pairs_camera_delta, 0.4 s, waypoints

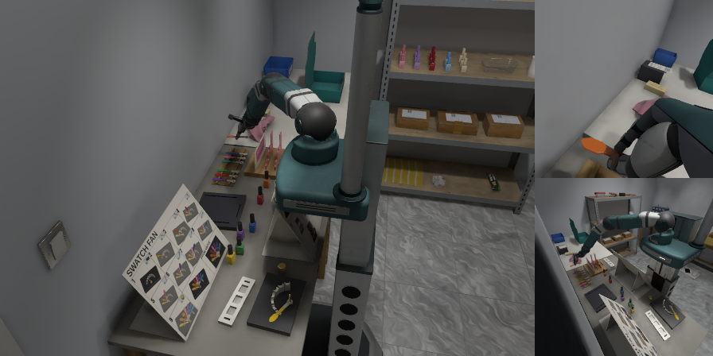R -140 -200 2103, -42 68 61, 19 -59 79, 0, tips 16 37 124, 17 57 126, 7 45 63. Base. Camera 1193, -3 -80 -60

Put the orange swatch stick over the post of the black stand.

position x=-1 y=-33 z=-25 rotation rx=+0.0 ry=+0.1 rz=+0.0 thumb thumb_x=+1 thumb_y=+6 thumb_z=-2 index index_x=+1 index_y=-8 index_z=-3 middle middle_x=+0 middle_y=+0 middle_z=+0 | base forward=+0 left=+0 turn_left=+0.0
